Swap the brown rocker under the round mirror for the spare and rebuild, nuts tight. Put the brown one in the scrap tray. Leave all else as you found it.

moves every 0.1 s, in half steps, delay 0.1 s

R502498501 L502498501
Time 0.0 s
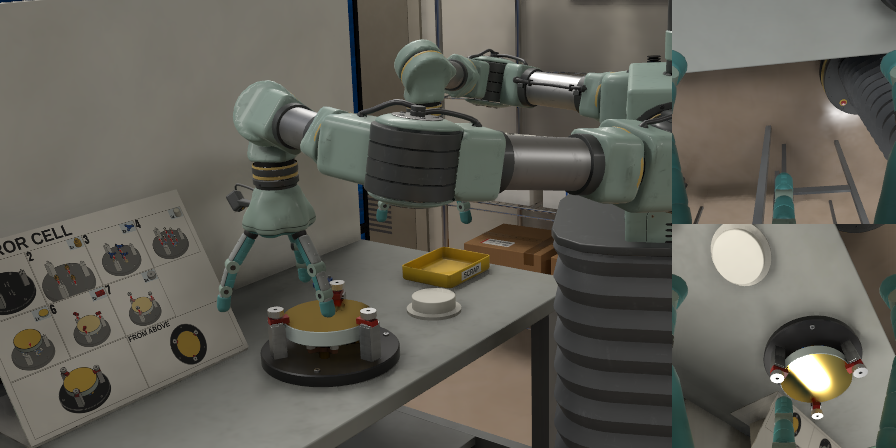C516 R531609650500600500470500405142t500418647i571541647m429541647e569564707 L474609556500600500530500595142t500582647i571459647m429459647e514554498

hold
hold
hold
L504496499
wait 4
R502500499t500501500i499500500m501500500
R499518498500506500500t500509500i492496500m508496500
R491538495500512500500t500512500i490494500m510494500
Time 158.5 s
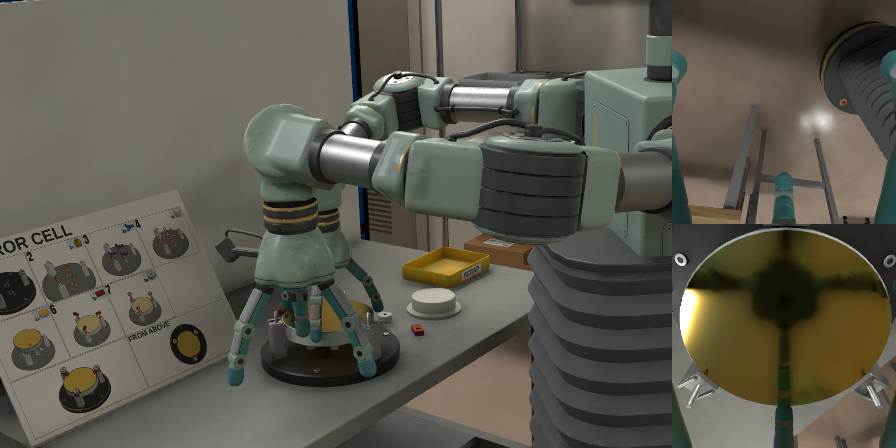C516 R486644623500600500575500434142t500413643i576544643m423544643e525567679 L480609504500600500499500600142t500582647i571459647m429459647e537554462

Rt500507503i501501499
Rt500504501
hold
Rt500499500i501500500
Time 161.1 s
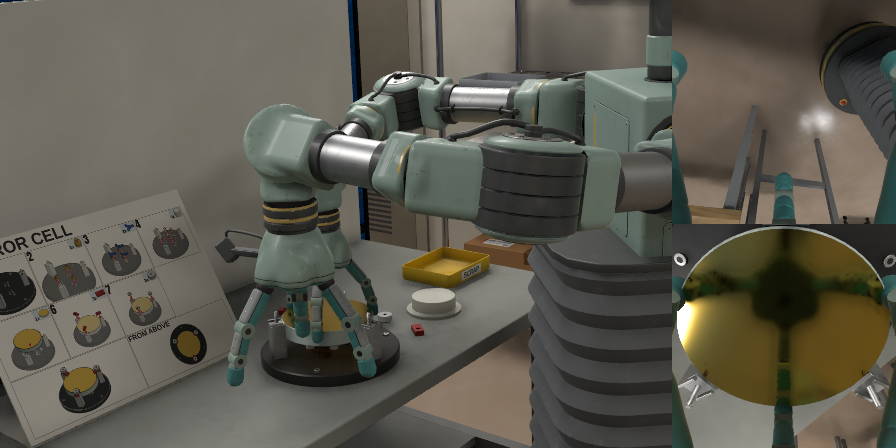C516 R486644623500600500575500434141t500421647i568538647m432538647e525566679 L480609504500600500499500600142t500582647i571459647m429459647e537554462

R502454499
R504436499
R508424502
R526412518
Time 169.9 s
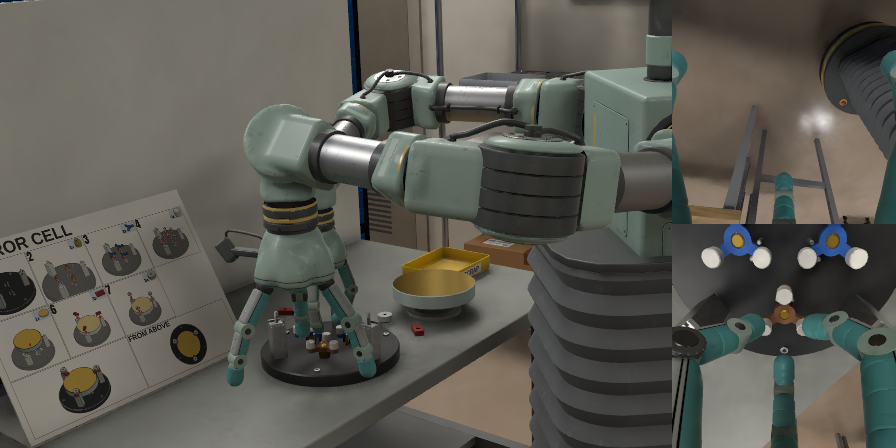C516 R484642613500600500575500433033t500475647i521512647m479512647e521566671 L480609504500600500499500600142t500582647i571459647m429459647e537554462

R505548504
R503542503
R501528502
R501514502
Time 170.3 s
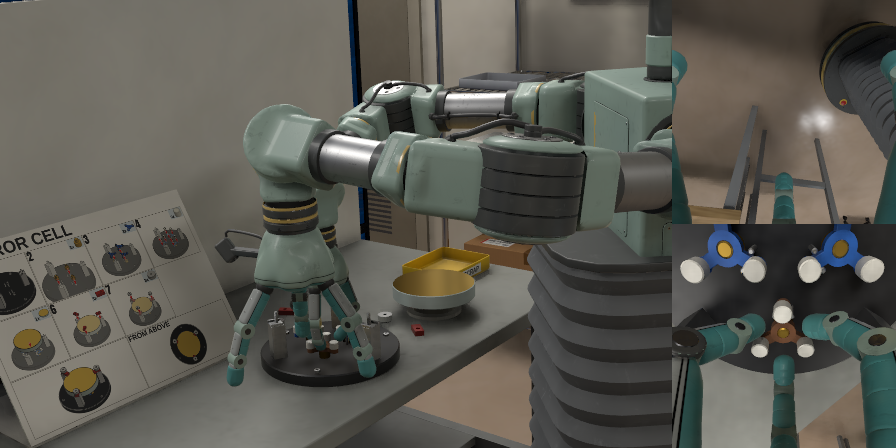C516 R484650613500600500574500433033t500475647i521512647m479512647e521570670 L480609504500600500499500600142t500582647i571459647m429459647e537554462

hold
hold
Rt500505500i496497500m505497500
R502500501
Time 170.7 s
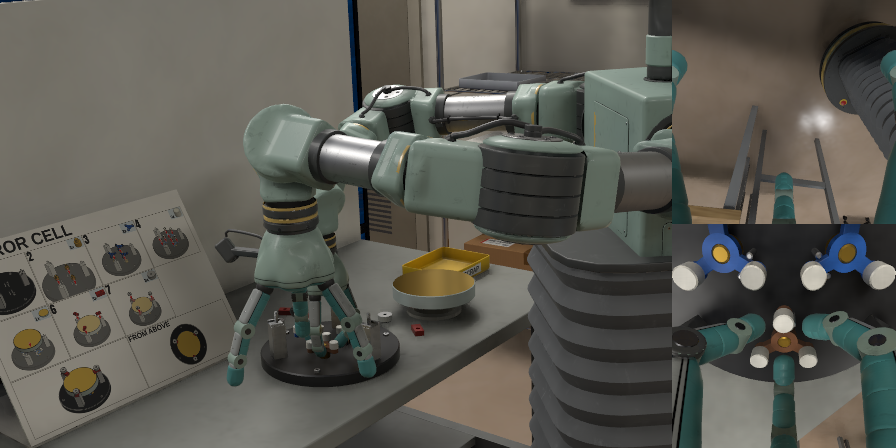C516 R484651613500600500574500433033t500475647i521512647m479512647e521571670 L480609504500600500499500600142t500582647i571459647m429459647e537554462

Rt500505500i495497500m505497500
Rt500505500i495498500m505497500
Rt500505500i495498500m505497500
Rt500505500i495497500m505497500
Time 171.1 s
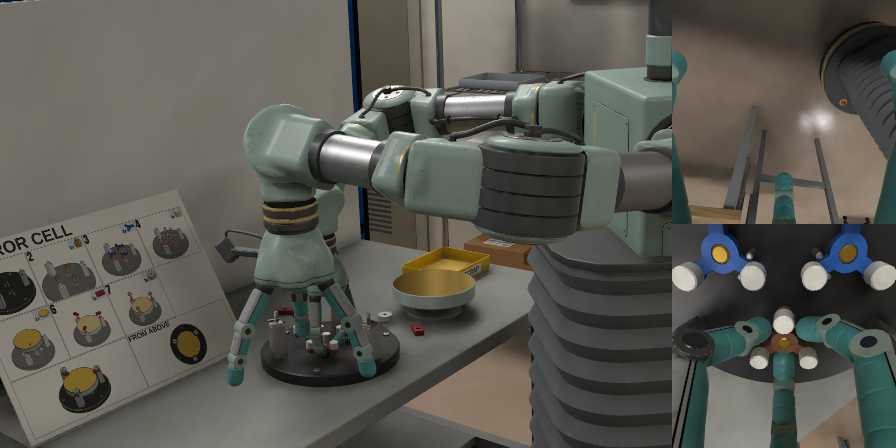C516 R484651613500600500574500433020t500482647i516509647m485509647e520571670 L480609504500600500499500600142t500582647i571459647m429459647e537554462

Rt500505500i495497500m501499500
Rt500502499i496498498m504498498
Rt500505497i492495495m509495495
Rt500503497i495496496m507496496
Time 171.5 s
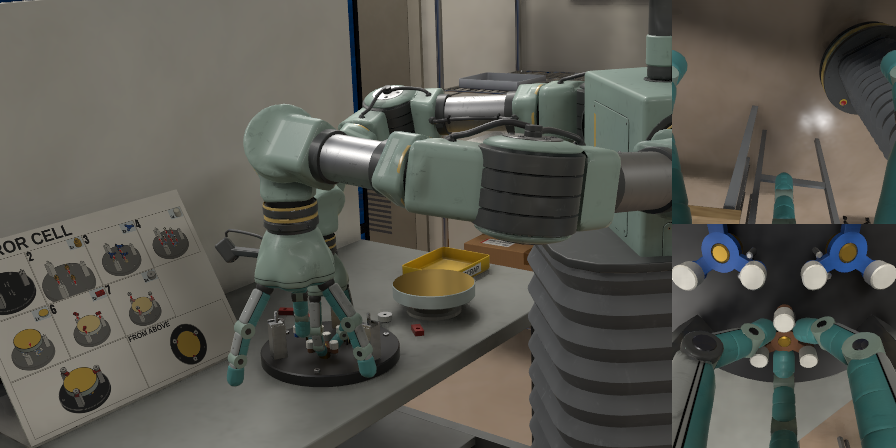C516 R484651613500600500574500433016t500484647i514509648m486508648e520571670 L480609504500600500499500600142t500582647i571459647m429459647e537554462

Rt500504498i495497497
Rm506497497
hold
hold
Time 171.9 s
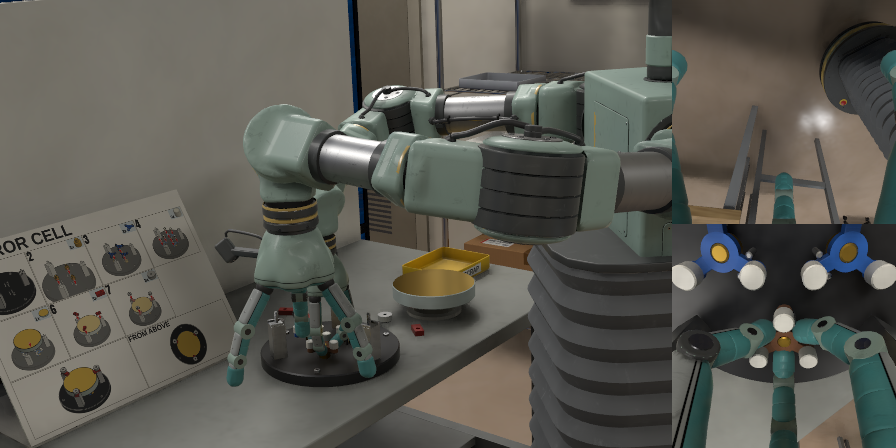C516 R484651613500600500574500433016t500484646i514508647m486508647e520571670 L480609504500600500499500600142t500582647i571459647m429459647e537554462

R504488501
R504478501
R502456501500498500500
R503438503500496500500
R514422523500492500500
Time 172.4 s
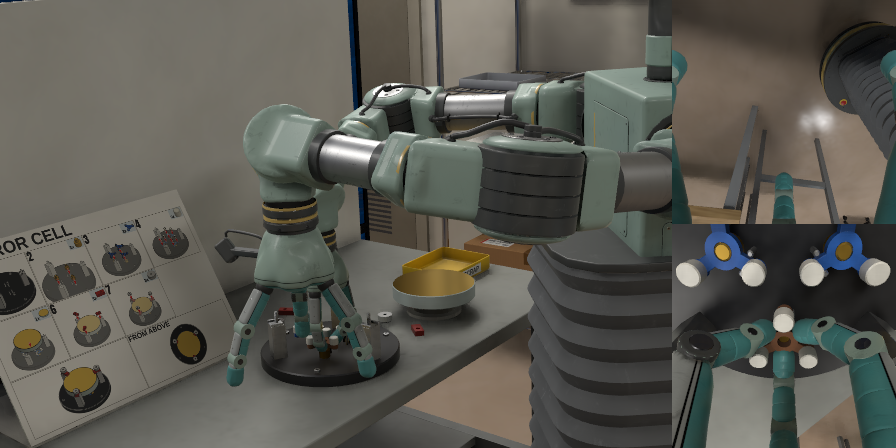C516 R484648613500600500574500433016t500484647i514508647m486508647e521568671 L480609504500600500499500600142t500582647i571459647m429459647e537554462

R531418551500490500500
R549422581500488500500
R561430604500488500500
R567442618500486500500
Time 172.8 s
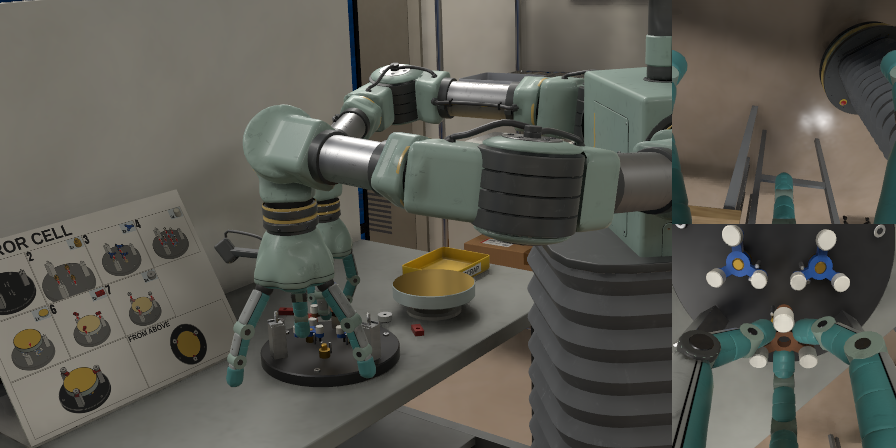C516 R488635621500600500578500438016t500484647i514508647m486508647e528560682 L480609504500600500499500600142t500582647i571459647m429459647e537554462

R572454623500484500500
R574476624501484498500i494497497
R575498622501482498500i495497497
R574514624501482498500m505497498
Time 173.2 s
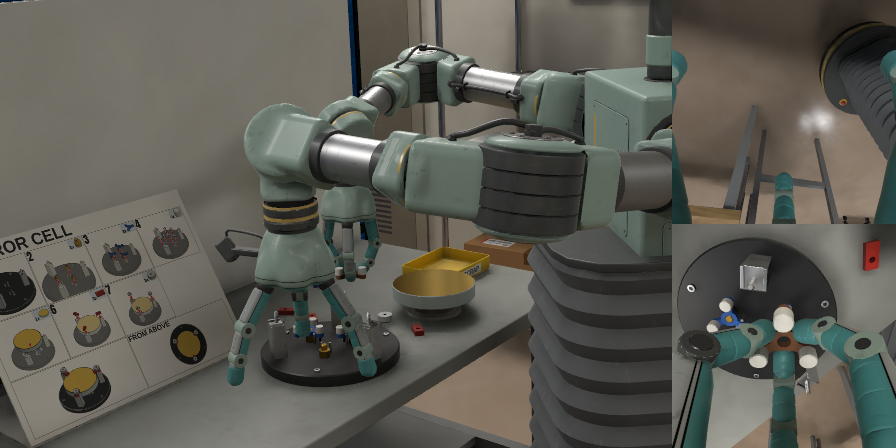C516 R500629641499600499583500444015t500484647i514508647m486508647e543557699 L480609505500600500499500600142t500582647i571459647m429459647e537554462

R574520624500482500500i495497498e611516583
R575522626500482500500e616514574
R576520625502482501500e620520567
R578520623502480501500e626528560
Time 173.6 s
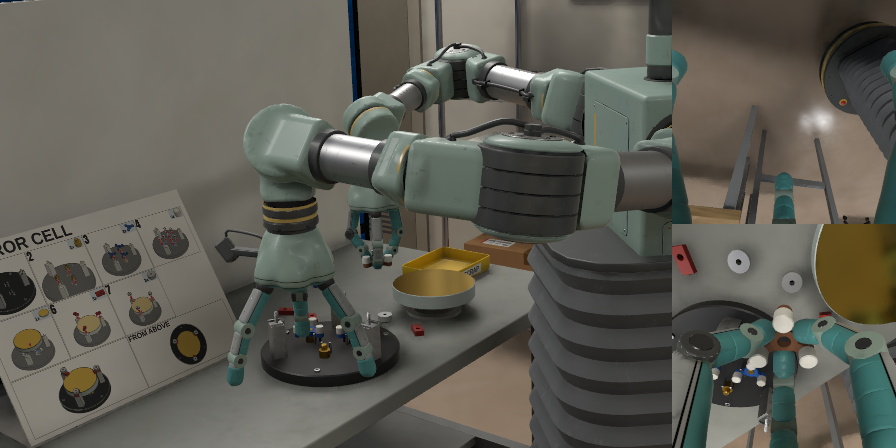C516 R511632661499600499588500453016t500484647i514508647m486508647e563559713 L480609505500600500499500600142t500582647i571459647m429459647e536554462

R578518619502482499500
R575520620501482498500
R571522619501482498500
R569526618500482500500
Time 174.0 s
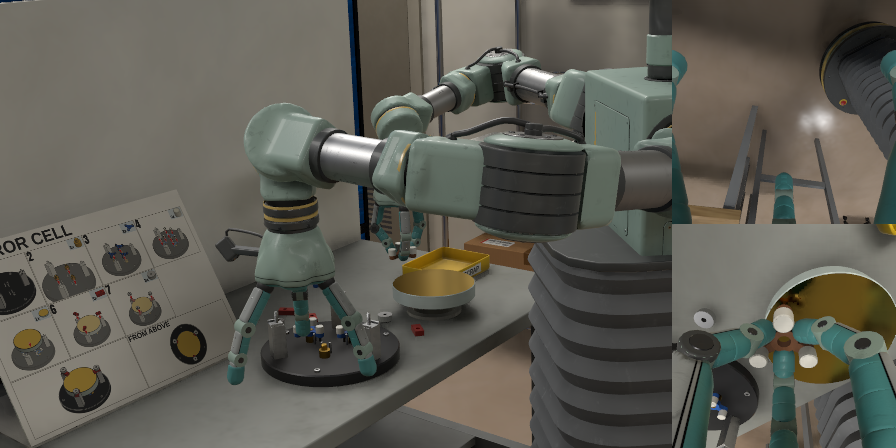C516 R524636681500600499593500463016t500484647i514508647m486508647e585566720 L480609505500600500499500600142t500582647i571459647m429459647e536554462

R570526617502482501500
R570528617502484501500
R570530615502486501500
R568532608502486501500e587534496
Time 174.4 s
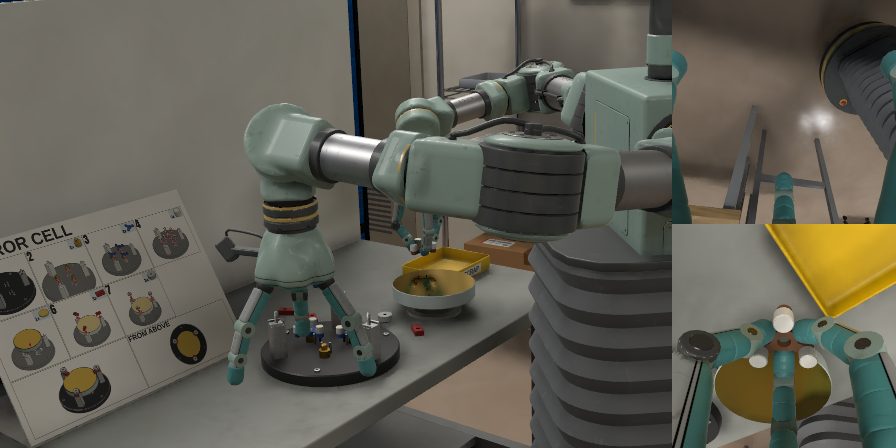C516 R535641701500600499596500472016t500484647i514508647m486508647e604573722 L480609505500600500499500600142t500582647i571459647m429459647e536554462

R563530596502488501500e577530493
R551534573502488499500
R535536550
R519528527501494498500
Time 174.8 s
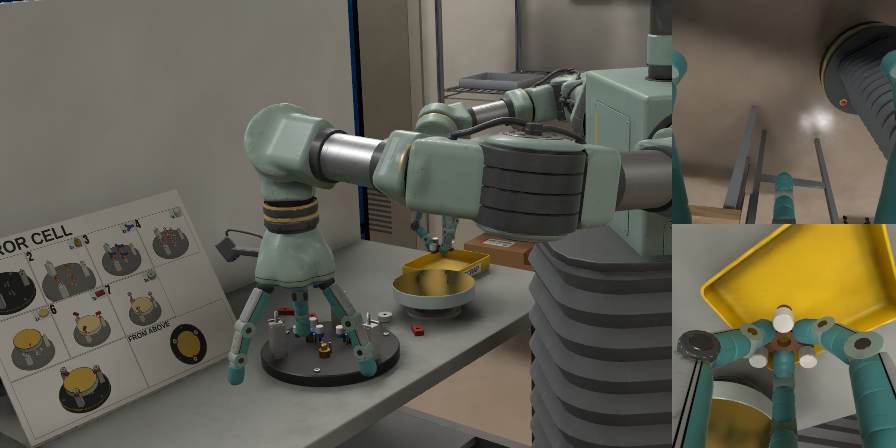C516 R544646716500600500598500478016t500484647i514508647m486508647e615577721 L480609505500600500499500600142t500582647i571459647m429459647e536553462

R509514511500498500500
hold
hold
hold
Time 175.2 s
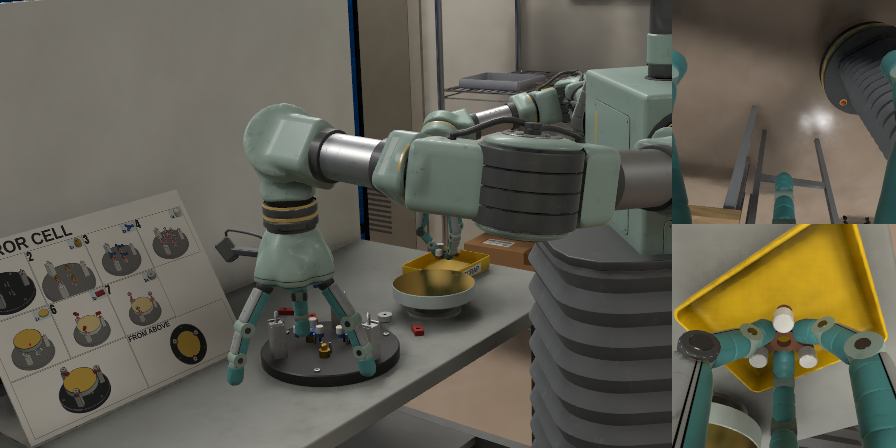C516 R546650718500600500598500480016t500484647i514508647m486508647e615577721 L480609505500600500499500600142t500582647i571459647m429459647e536553462

hold
hold
R501496496
R500496494
hold
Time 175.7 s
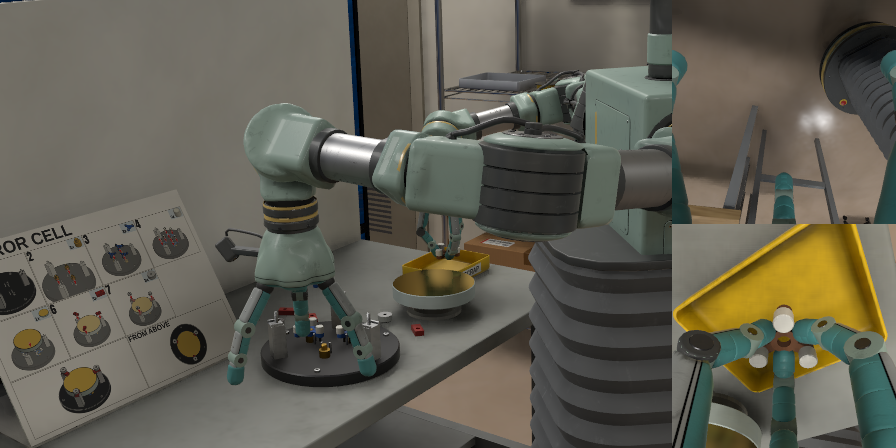C516 R546650718500600500598500480016t500484647i514508647m486508647e615577721 L480609505500600500499500600142t500582647i571459647m429459647e536553462

hold
hold
hold
R505508504
R506520508
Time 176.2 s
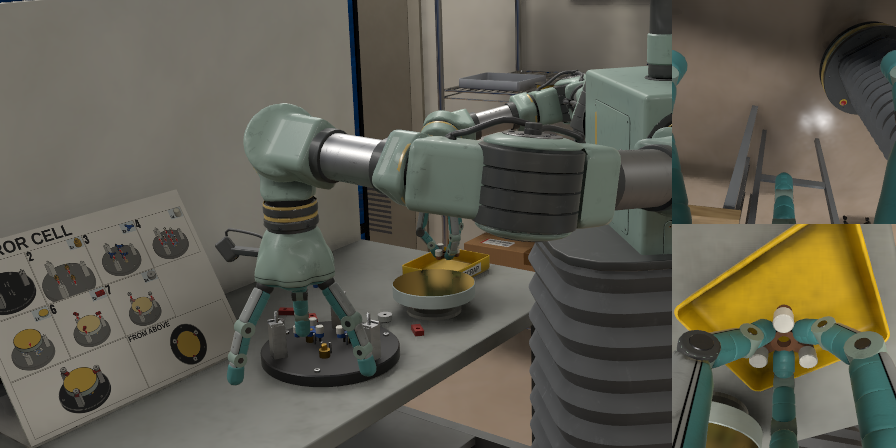C516 R546650718500600500598500480016t500484647i514508647m486508647e615577721 L480609505500600500499500600142t500582647i571459647m429459647e536553462

R506532508
R504538507
R501534502
R502526501t500503499i496498498m504497498
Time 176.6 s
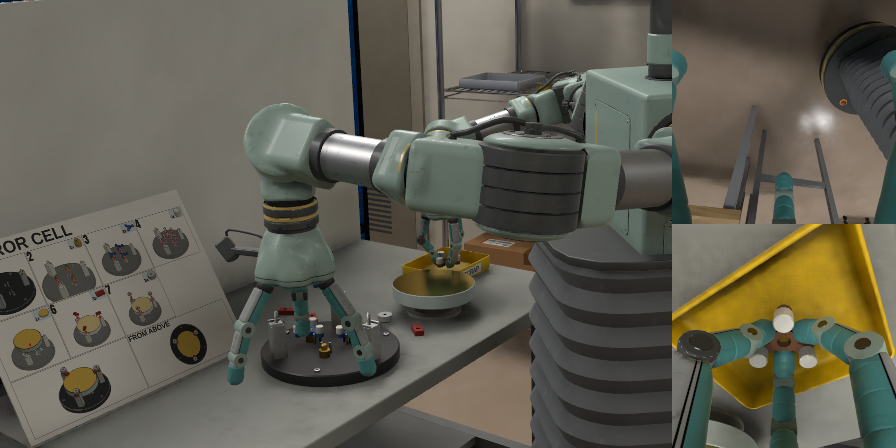C516 R546656719500600500598500480016t500484647i514508647m486508647e614577721 L480609505500600500499500600142t500582647i571459647m429459647e536553462

R502514501t500501499i499499499m501499499
Rt500499500i501500500m499500500
Rt500498500i502501500m498501500
Rt500497500i503502500m497502500
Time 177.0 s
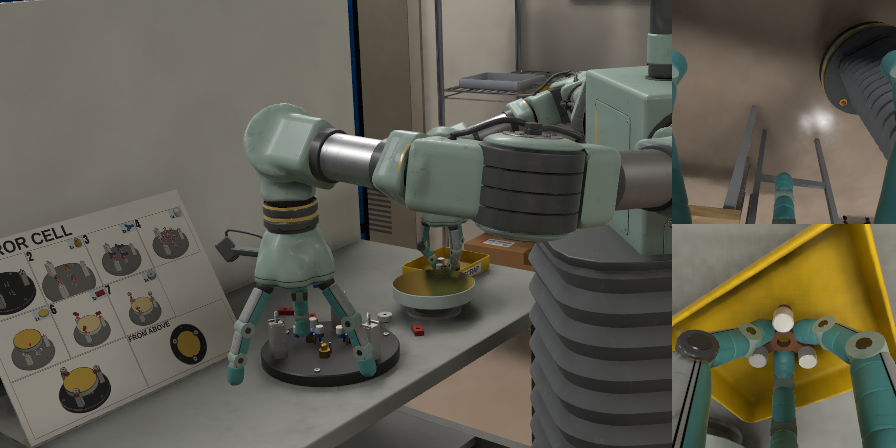C516 R546658720500600500598500480017t500483647i515509647m486508647e613577721 L480609505500600500499500600142t500582647i571459647m429459647e536553462

R502500499t500495500i504503500m496503500
Rt500491500i508505500m491505500
Rt500490501i508505501m491506501
Rt500492501i508504501m492505501
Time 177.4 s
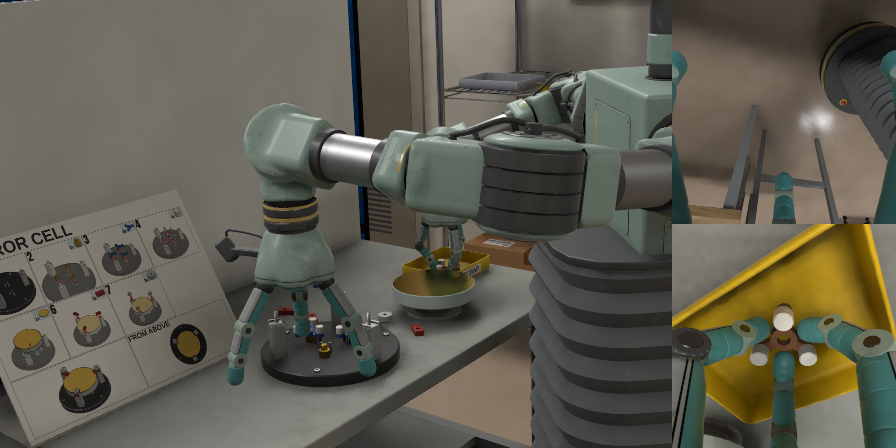C516 R546658720500600500598500480031t500476646i520512646m480512646e613577721 L480609505500600500499500600142t500582647i571459647m429459647e536553462

Rt500494501i506503501m494504501
Rt500497500i503501500m497502500
Rt500504499i496497499m504497499
Rt500507498i492495497m509495497
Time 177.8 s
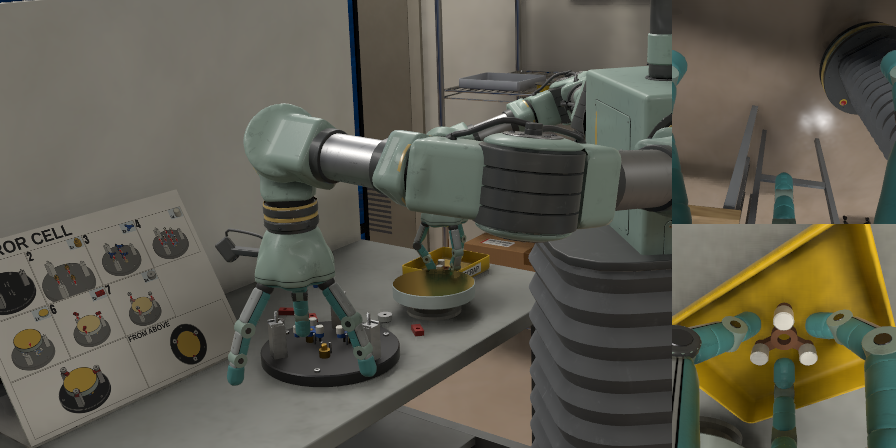C516 R546658720500600500598500480038t500472646i523513646m476514646e613577721 L480609505500600500499500600142t500582647i571459647m429459647e536553462

Ri492495498
Rt500504499
Rt500497502i504503503m496502503
Ri506503503m494503503
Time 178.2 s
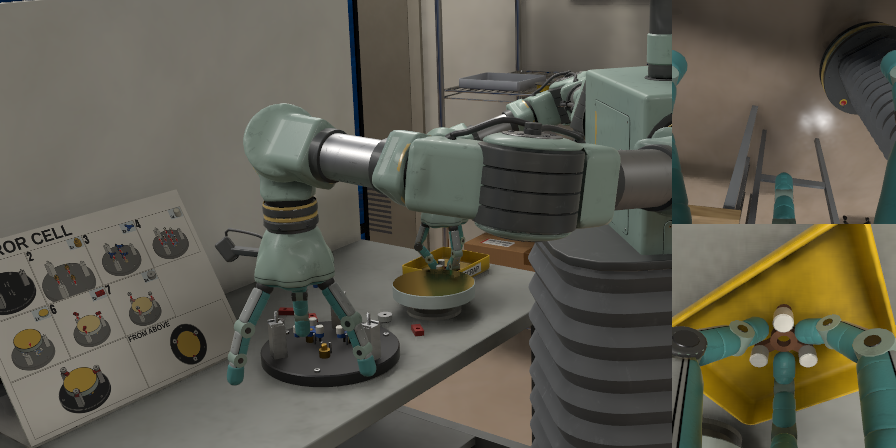C516 R546658720500600500598500480023t500478645i517509645m484510644e613577721 L480609505500600500499500600142t500582647i571459647m429459647e536553462

R502488499t500495503i505503502
R502474499t500496502i504502501
R500454500
R499430498t500500499i501501500
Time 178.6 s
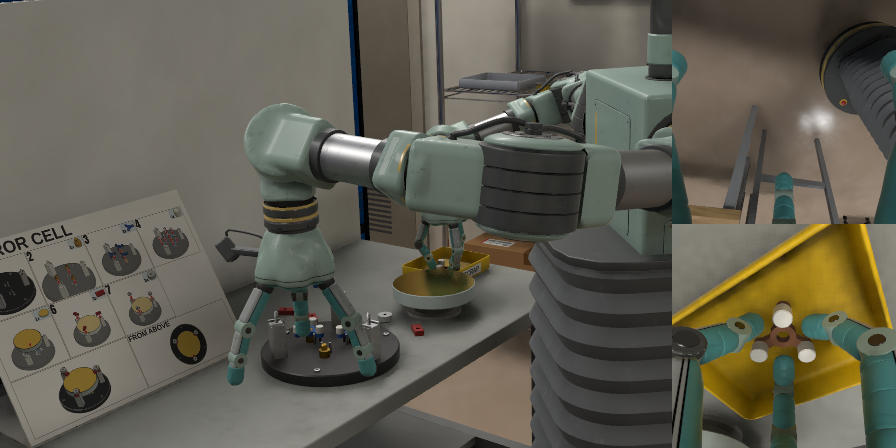C516 R546655720500600500598500480034t500473648i522512647m479512647e614577721 L480609505500600500499500600142t500582647i571459647m429459647e536553462

R499420498t500501499
R501420496
R503436497t500501500
R502460499
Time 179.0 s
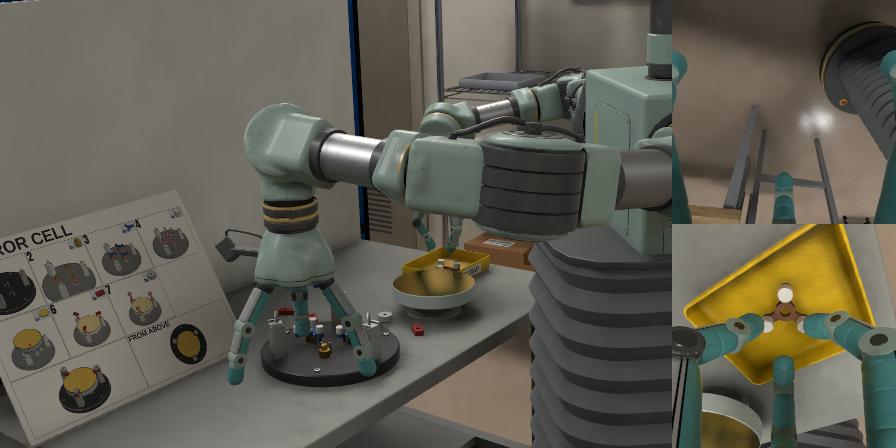C516 R546643720500600500598500480034t500474647i522513647m478512647e616576721 L480609505500600500499500600142t500582647i571459647m429459647e536553462

hold
hold
hold
hold
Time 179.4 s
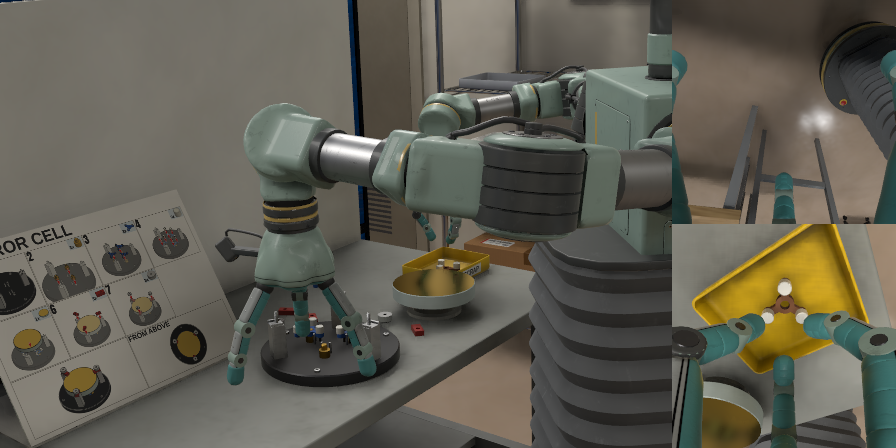C516 R546641720500600500598500480034t500475647i522513647m478512647e616575721 L480609505500600500499500600142t500582647i571459647m429459647e536553462

Rt500497501i502501501m497502501
Rt500487503i514508504m486508504
Rt500464505i528516505m471517505
Rt500453501i536521503m465521503
Rt500463498i536521497m464521497
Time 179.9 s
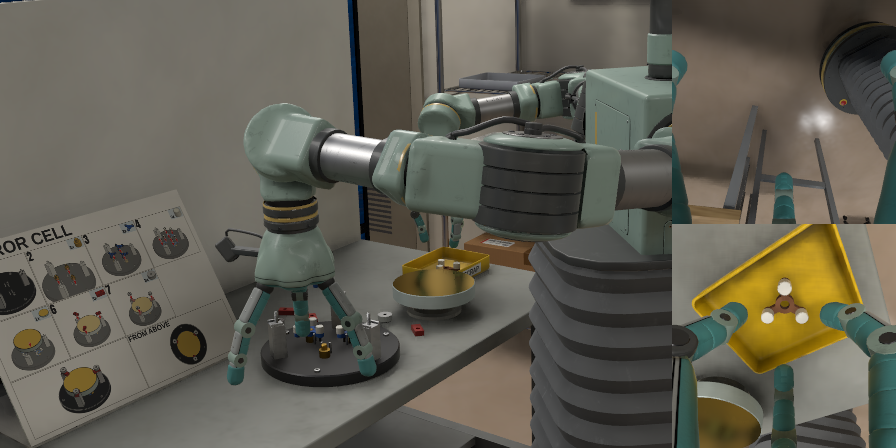C516 R546641720500600500598500480094t500442652i546527652m453527652e616575721 L480609505500600500499500600142t500582647i571459647m429459647e536553462

Rt500478495i524514494m476514494
Rt500489496
Rt500494498i505503497
hold
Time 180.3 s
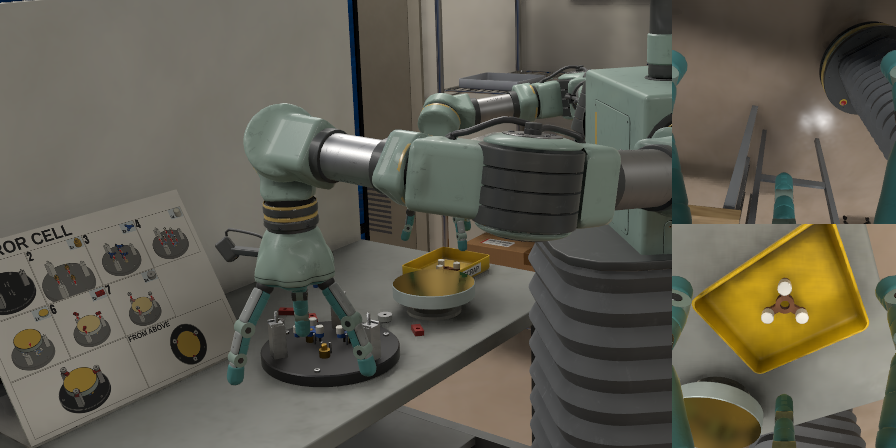C516 R546641720500600500598500480142t500419647i570540647m430541647e616575721 L480609505500600500499500600142t500582647i571459647m429459647e536553462

hold
Rt500498499
R492498498500502500500t500510500i493496500m507495500
R476500495500508500500t500512500i489494500m511494500
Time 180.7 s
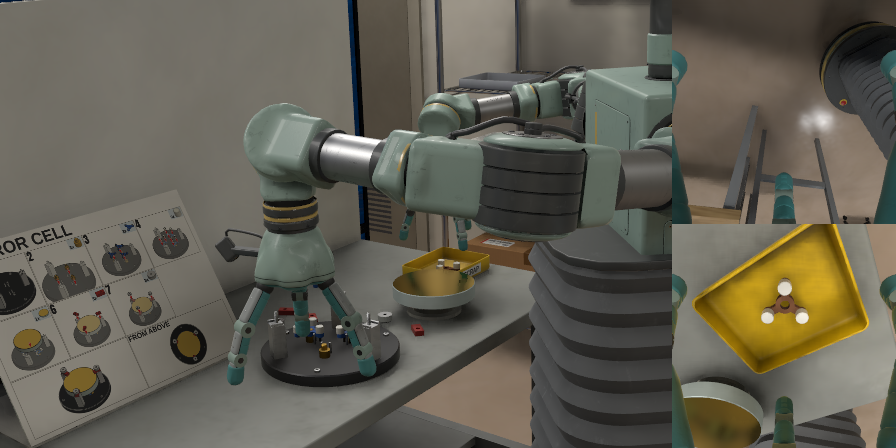C516 R545641720500600500598500480142t500419647i569540647m431540647e616575721 L480609505500600500499500600142t500582647i571459647m429459647e536553462

R450504494500516500500t500512500i490494500m510494500
R419506491500524500500t500508500i491494500m510495500
R388512490500530500500t500506500i490494500m510494500
R366516488502536501500t500505500i490494500m510494500
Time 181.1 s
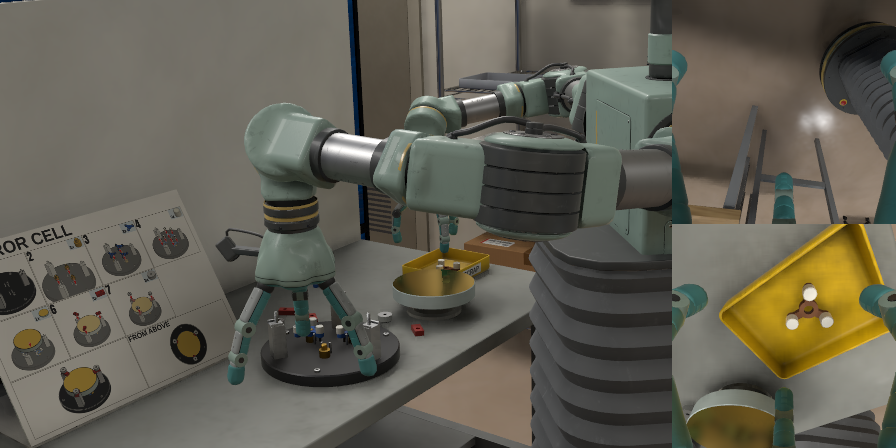C516 R534643719500600499595499469113t500434647i556532647m445532647e604572722 L480609505500600500499500600142t500582647i571459647m429459647e536553462

R351518483502538501500t500505500i490495500m510494500
R342518478501540502500t500507500i490494500m510494500
R342518476499540502500t500508500i490494500m510494500
R350518477499540502500t500509500i490494498m510494497e338490442
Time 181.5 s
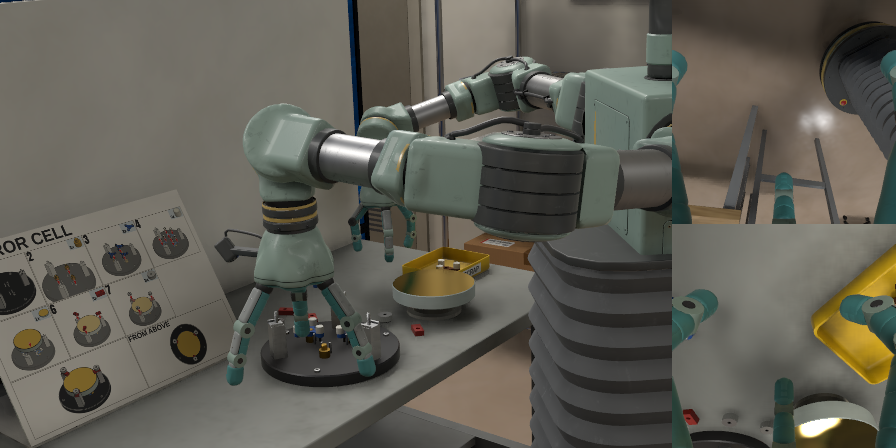C516 R509646716501600500586499449089t500442647i544525647m457525647e577567718 L480609505500600500499500600142t500582647i571459647m429459647e536553462

R367516477501538502500t500509499i490494493m510494493
R387516479501536502500t500509499i490494489m510494489
R413518483501532502500t500508500i489494488m511494489
R439526488501526502500t500512494i490495492m510494492
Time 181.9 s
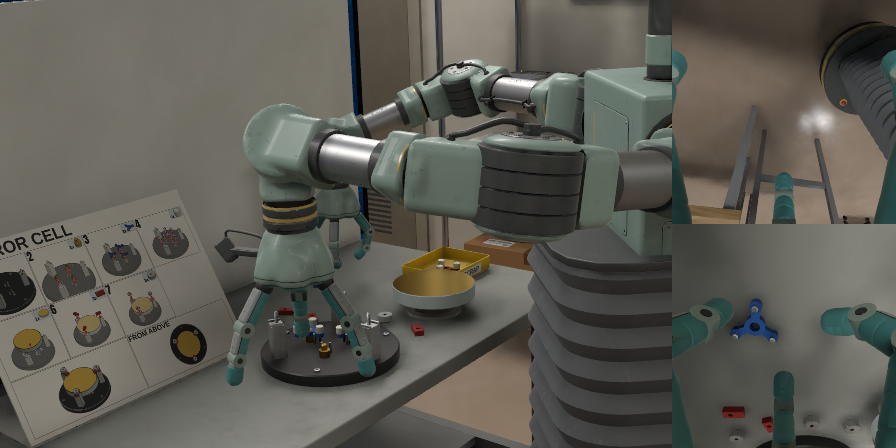C516 R489650713500600499574499432061t500453646i530517636m470517636e556568709 L480609505500600500499500600142t500582647i571459647m429459647e536553462

R465524492502518501500t500512491i491495496m508495496
R483516495t500511488i497499499m502499499
Rt500511491i497498500m503498500
R501498498499502502500t500509495m502499500
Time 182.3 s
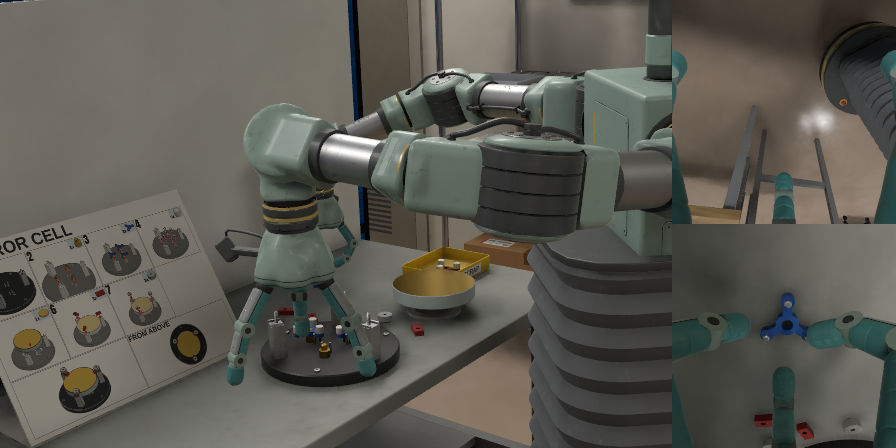C516 R484653713500600500568500427041t500468635i523514633m477513633e551570706 L480609505500600500499500600142t500582647i571459647m429459647e537553462

R502496499t500508498
Rt500497503i495497498m504498498
Rt500504498i485492491m515492491
R504498499t500501499i501500500m500501500
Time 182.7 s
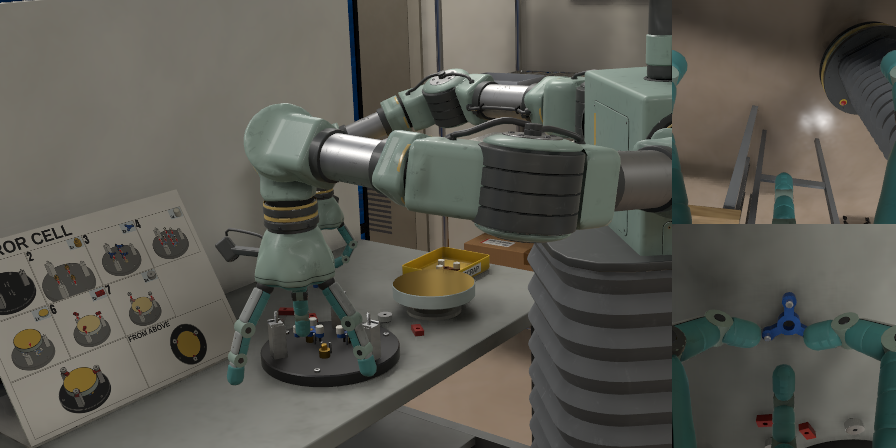C516 R484653713500600500568500426029t500472634i517510631m483510630e551570706 L480609505500600500499500600142t500582647i571459647m429459647e537553462

R507510498t500504498i504502502m496502502
R509524498t500501500
R511536497
R511540499
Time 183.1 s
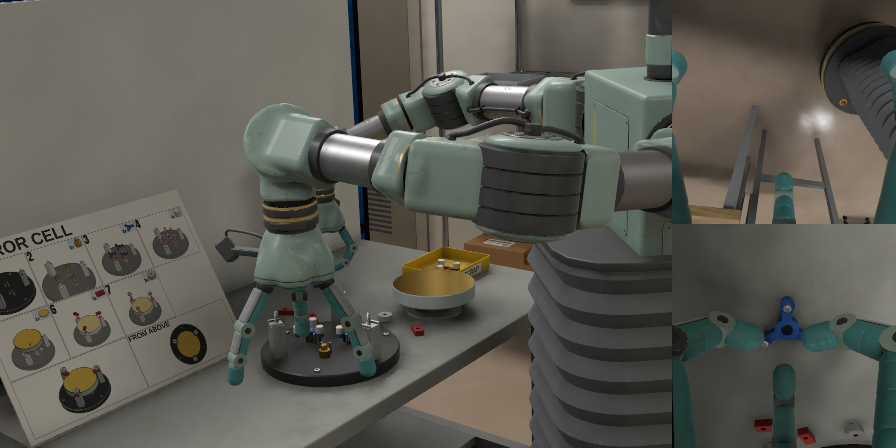C516 R485657713500600500568500426032t500476632i520512632m479512632e551572706 L480609505500600500499500600142t500582647i571459647m429459647e536553462

R509536498
R509528498
R507516498
hold
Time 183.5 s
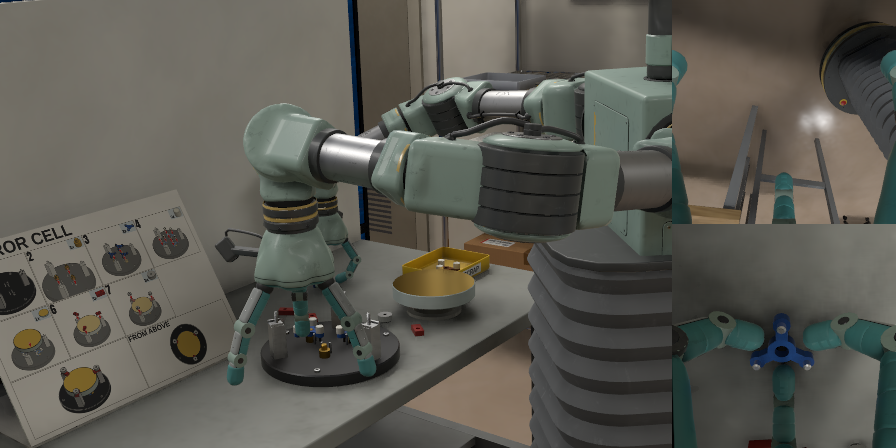C516 R486662713500600500568500426032t500475632i521512632m479512632e551575706 L480609505500600500499500600142t500582647i571459647m429459647e536553462

hold
Rt500505500i497498500m503498500
Rt500506500i496498500m504498500
hold
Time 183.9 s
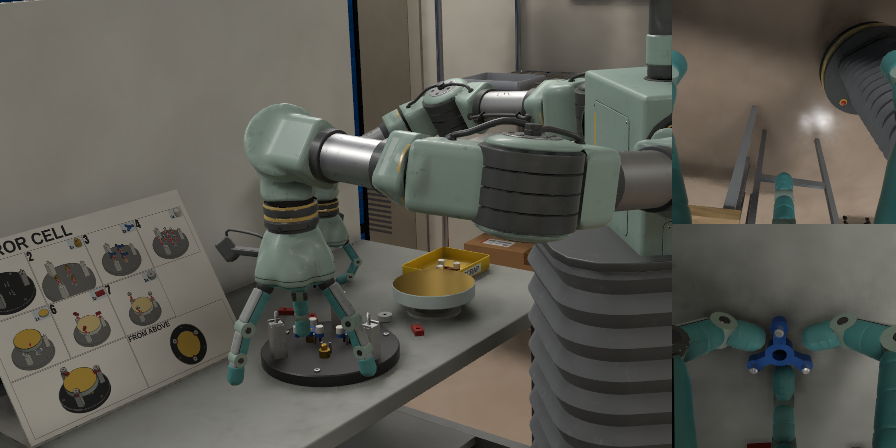C516 R486663713500600500568500426026t500479632i519510632m481511632e551575706 L480609505500600500499500600142t500582647i571459647m429459647e536553462

Rt500503500i496498500m504498500
Rt500503501i496498501m504498501
hold
Rt500503500i496498500m504498500
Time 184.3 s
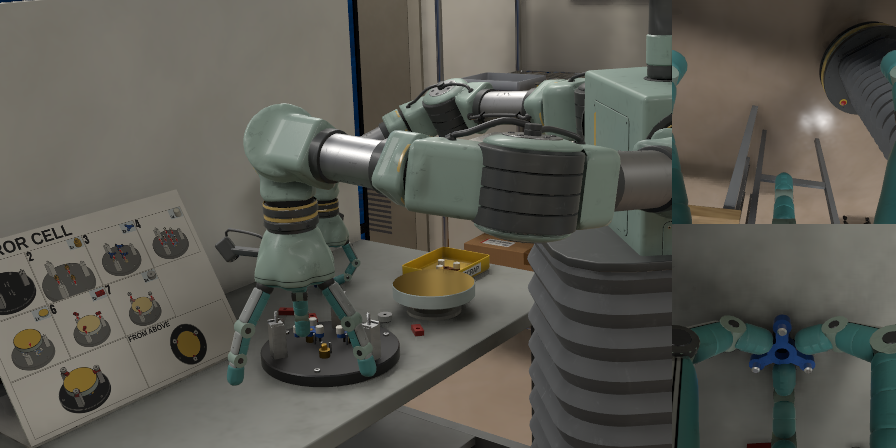C516 R486662713499600500568500426017t500483633i514508633m485509633e551575706 L480609505500600500499500600142t500582647i571459647m429459647e536553462

R502500499t500499500i496498500m500500499
Rt500501498i498499498m503498498
R503490497t500503498i496498497m505497497
R503470497
R503450476500498500500
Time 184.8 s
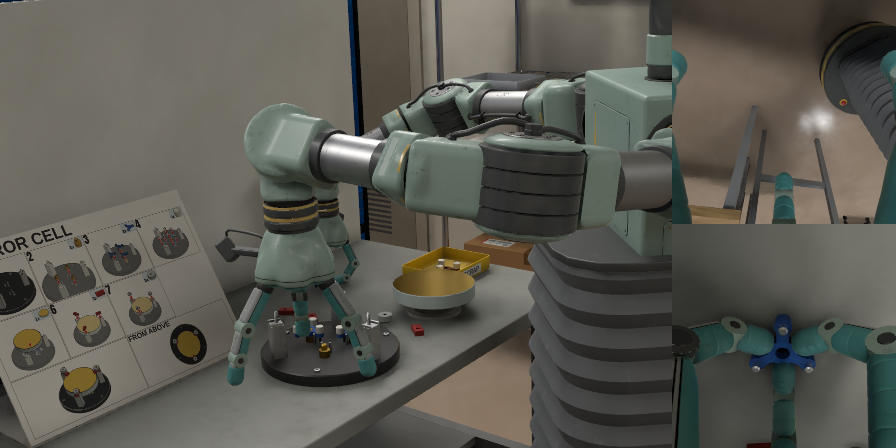C516 R486662713500600500568500426016t500483632i513507632m486508632e551574706 L480609505500600500499500600142t500582647i571459647m429459647e536554462

R505438441m504498498
R504432401500496500500
R506428373
R504426353500496500500
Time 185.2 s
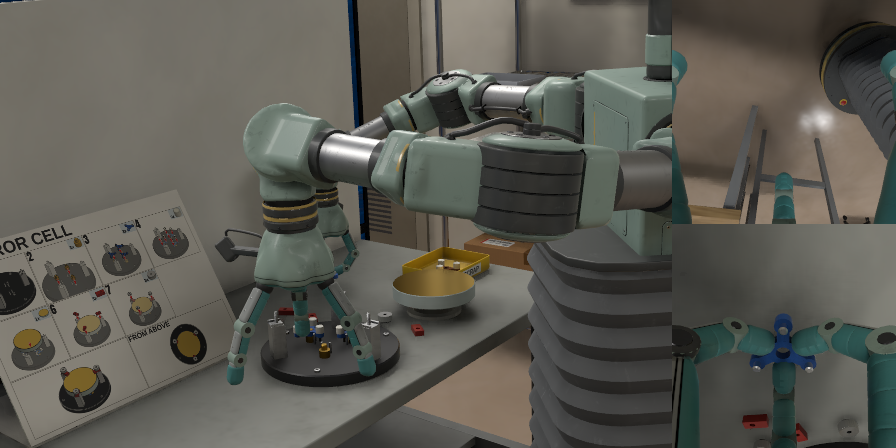C516 R486653703499600500569500427016t500484632i513507632m486508632e553569707 L480609505500600500499500600142t500582647i571459647m429459647e536553462

R501428342500496500500
R497430334500494500500e453458463
R495432332
R497432334501494498500
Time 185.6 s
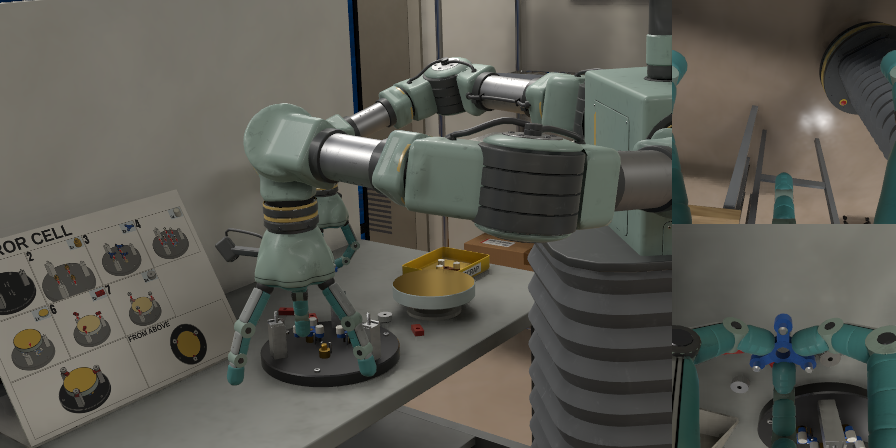C516 R485642678499600500570501429016t500484632i513507632m486508632e548562703 L480609505500600500499500600142t500582647i571459647m429459647e536553462

R499436341
R499446341500494500500
R497464339
R498488337498494499500
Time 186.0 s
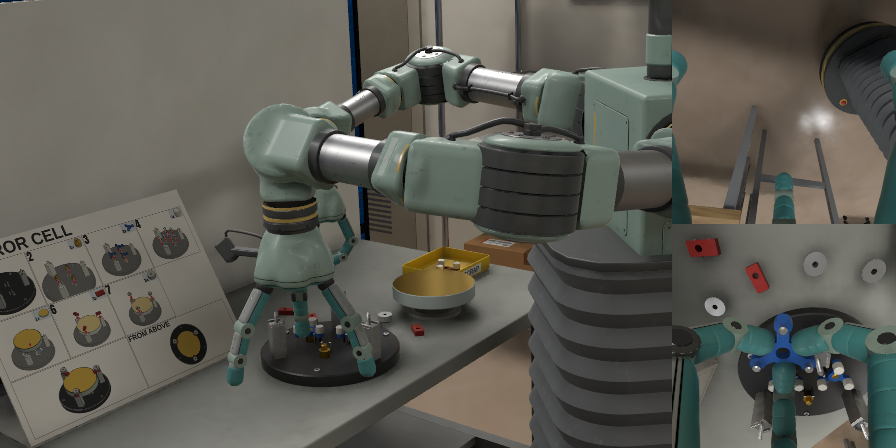C516 R484633652500600501572501431016t500484632i513507632m486508632e537557693 L480609505500600500499500600142t500582647i571459647m429459647e536553462

R501508340
R502520352498496499500
R499524370
R498522395500496500500
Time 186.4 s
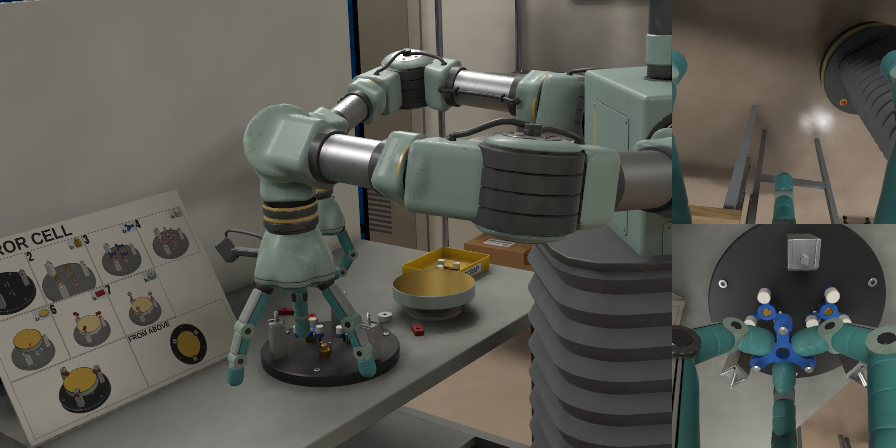C516 R484634626500600500574500433016t500484632i513507632m486508632e526559678 L480609504500600500499500600142t500582647i571459647m429459647e536553462

R500522421e463516435
R503522449e474516453
R504524474e486516475
R504522493e493514488
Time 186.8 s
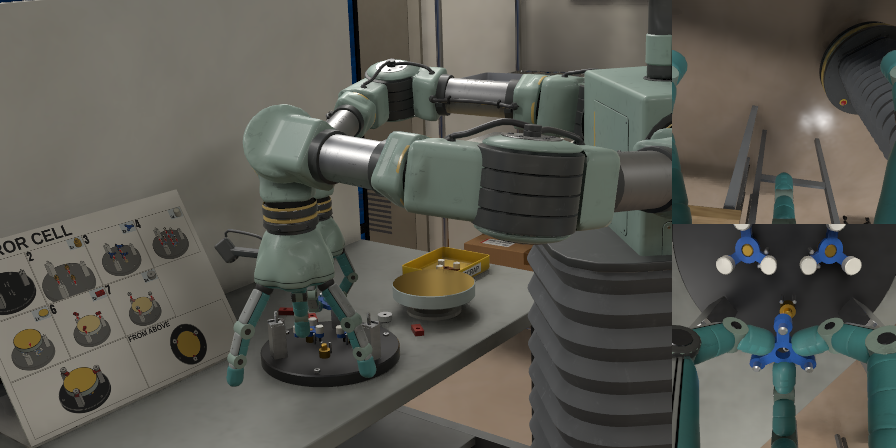C516 R483638613500600501575500434016t500484632i513507632m486508632e521561670 L480609504500600500499500600142t500582647i571459647m429459647e537553462

R504518501
R503510503
R504504501
hold
